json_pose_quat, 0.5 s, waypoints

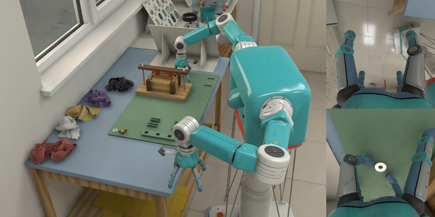R 319 -671 14, 0 0 -100, 92 38 0, 36, tips 0 -25 111, 95 0 110, 0 25 111, -94 0 111. L 384 397 217, 0 0 -100, 51 -86 0, 126, tips 0 73 123, 73 0 123, 0 -73 123, -73 0 123. Base. Camera 460 1419 1224, -1 -82 -57, -100 5 -6
{"right": {"position": [0.319, -0.671, 0.014], "rotation": [0.001, -0.556, -0.831, -0.001], "gripper": 0.036, "thumb": [0.000, -0.025, 0.111], "index": [0.095, 0.000, 0.110], "middle": [0.000, 0.025, 0.111], "ring": [-0.094, 0.000, 0.111]}, "left": {"position": [0.384, 0.397, 0.217], "rotation": [0.001, 0.965, 0.262, -0.001], "gripper": 0.126, "thumb": [0.000, 0.073, 0.123], "index": [0.073, 0.000, 0.123], "middle": [0.000, -0.073, 0.123], "ring": [-0.073, 0.000, 0.123]}, "base": [0.000, 0.000, 0.000]}

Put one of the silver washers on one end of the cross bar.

{"right": {"position": [0.320, -0.672, 0.008], "index": [0.097, 0.000, 0.108], "middle": [0.000, 0.024, 0.111], "ring": [-0.097, 0.000, 0.107]}, "base": [0.000, 0.000, -0.001]}
